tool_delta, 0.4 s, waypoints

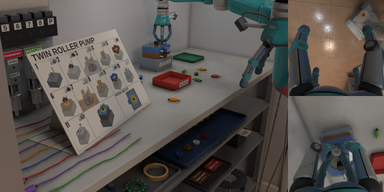R 94 352 1630, 0 100 1, -8 1 -100, 14, tips 0 -13 122, 14 0 122, 0 14 122, -13 0 122. L 274 218 631, 0 100 0, -19 0 98, 126, tips 0 73 123, 73 0 123, 0 -73 123, -73 0 123. Base. Camera 484, 0 37 93, 100 -1 0

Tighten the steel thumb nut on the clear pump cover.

R500500499500500600486t500515491i480500488m500478487r520500488 L500500500500500500500 B500500500
